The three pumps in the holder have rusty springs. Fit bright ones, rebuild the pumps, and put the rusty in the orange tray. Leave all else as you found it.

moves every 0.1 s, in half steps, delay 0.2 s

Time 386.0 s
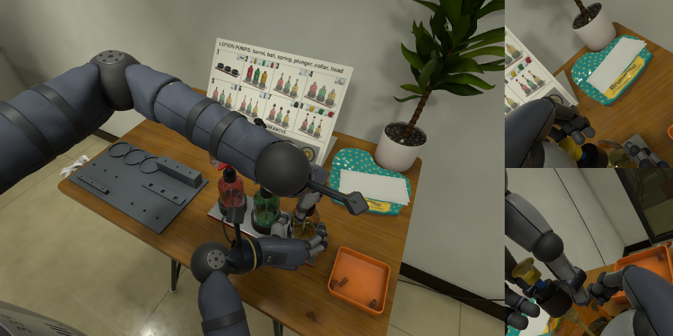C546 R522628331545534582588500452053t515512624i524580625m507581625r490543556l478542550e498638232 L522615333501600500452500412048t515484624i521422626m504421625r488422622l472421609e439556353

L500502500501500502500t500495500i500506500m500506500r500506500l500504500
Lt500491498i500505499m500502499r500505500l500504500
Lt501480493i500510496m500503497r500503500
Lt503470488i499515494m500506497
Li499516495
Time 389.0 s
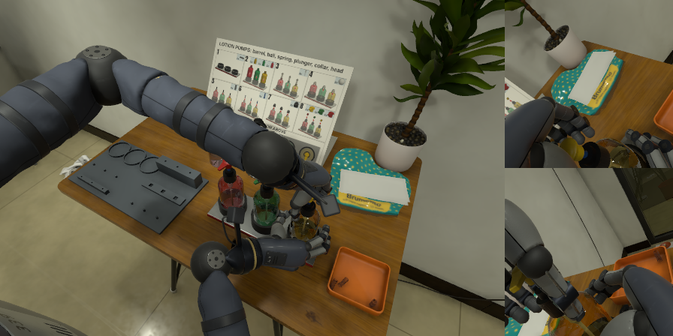C546 R522628331546534582587500451073t516503624i523590626m506590625r490540565l479539558e498637232 L522615333499600500424499435052t515486624i521420626m504420625r488419622l473417609e433555356

R481494462 L499450498
R481488451 L499438498500504500500t500495500i500505500m500505500r500505500l500504500
R486476443e502504458 L500436500500512500500e489462502
R498464440e512502459 L500446500500528500500t500495500i500505500m500505500r500505500l500504500
R512454440 L502462499500552500500t500496500i500506500m500505500r500505500l500504500
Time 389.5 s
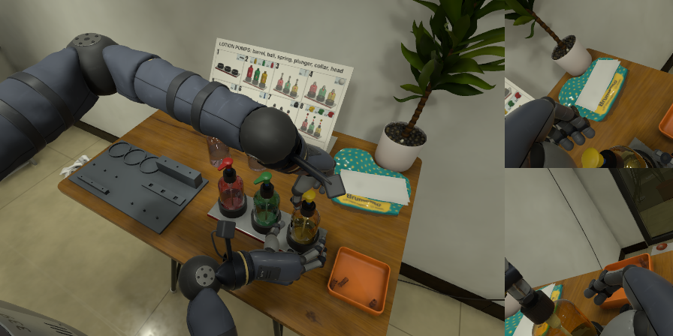C546 R518626322546534582587500451073t515503624i523590626m506590625r490540566l478539560e496638226 L522604333499600500423499436047t515484624i521422626m504422625r488422622l473419609e432550356

R519456451 L500480500500572500500t500496500l500504500
R515468467 L498492501499584498500t500499500m500501500l500504500
R507482481 L498498501499588498500t499499500m500501500l500502500
L500498500499588498500t499499500
R502498499 L502498499499588498500
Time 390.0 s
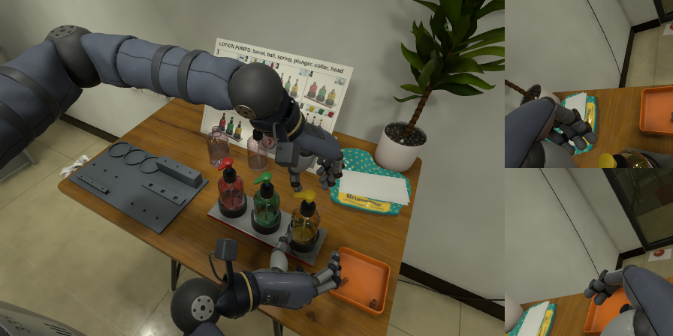C546 R521616309546534582587500451073t515503624i523590626m506590625r490540566l478539560e499638217 L522597333499600500401499489036t516479624i521429626m504428625r488428622l473425609e423548359

L502500499500586500500t500499500
L502500499500576500500
L500500500500556500500
L499500498500534500500
R499500498 L499500498500516500500
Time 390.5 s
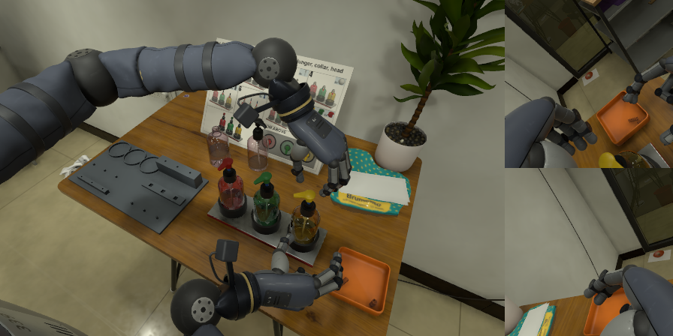C546 R521616309546534582587500451073t515503624i523590626m506590625r490540566l478539560e499638216 L522596332500600500419500559034t515478624i521429626m504429625r488428622l473426609e426557359

hold
hold
L500504500500504500500
L500510500500512500500
L500520500500516500500
